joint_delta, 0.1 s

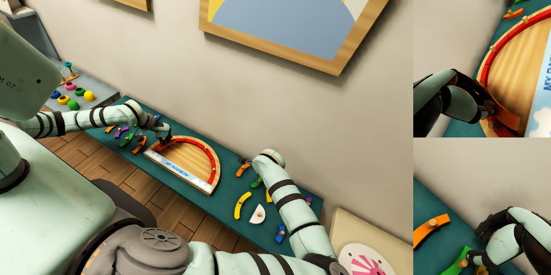R joints 46 68 -51 103 60 -68 78, 544 -314 63, 0 0 -100, 100 -9 0, 26, tips 13 20 104, 20 59 106, 5 59 105. L joints 36 37 -40 119 58 -90 58, 448 84 62, 0 -3 -100, -85 52 -1, 2, tips 13 -32 104, 20 -50 106, 5 -43 105. Torso joints 237. Base. Camera 70 -300 707, 58 29 -76, 53 -85 8

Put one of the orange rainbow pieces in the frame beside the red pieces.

R500500500500500500500501t500500500i500501499m500500500 L482504501492481536477498t501495499i499505498m500500500 B500500500
